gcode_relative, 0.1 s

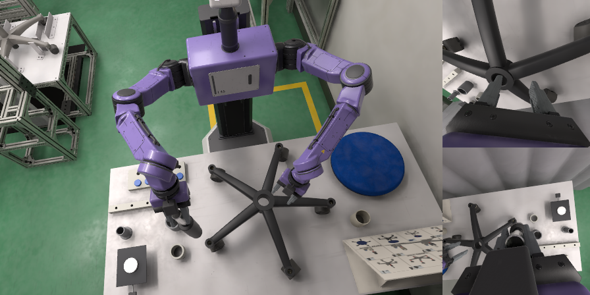R 672 -235 441, 41 2 -91, 6 -100 0, 31. L 580 104 195, 10 -31 -95, 70 70 -15, 58. Base. Camera 862 -68 1211, -45 -3 -89, 13 99 -9

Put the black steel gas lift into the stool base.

T1 G91 G1 X-4.6 Y13.9 Z0.6 A0.1 B0.0 C1.1 S0.5
T2 G91 G1 X1.4 Y3.9 Z0.0 A-1.0 B-1.4 C-6.7 S57.9
